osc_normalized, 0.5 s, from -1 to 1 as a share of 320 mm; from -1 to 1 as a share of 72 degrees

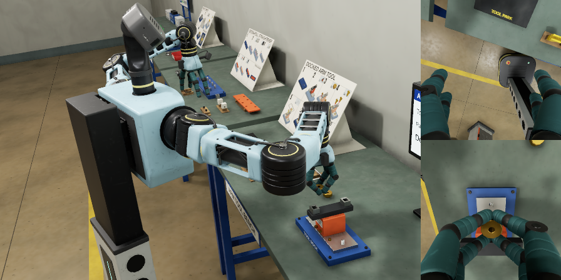R 380 -335 130, 0 0 -100, 95 -30 0, 0, tips 19 -4 129, 19 9 129, -19 8 129, -19 -7 130. L 378 327 281, 0 0 -100, 0 -100 0, 112, tips 19 66 131, 19 -66 131, -19 -66 131, -19 66 131. Base. Camera -408 -1186 807, 44 80 -40, 85 -52 -12

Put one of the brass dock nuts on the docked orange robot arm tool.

[0.005, 0.009, -0.106, 0.000, 0.000, 0.000, 1.00, 0.000, 0.000, 0.000, 0.000, 0.000, 0.000, 0.000, 0.000, 0.000, 0.000, 0.000, 0.000, 0.001, -0.001, 0.000, 0.000, 0.000, 0.000, -1.00, 0.000, 0.000, 0.000, 0.000, 0.000, 0.000, 0.000, 0.000, 0.000, 0.000, 0.000, 0.000, 0.000, 0.000, 0.000]
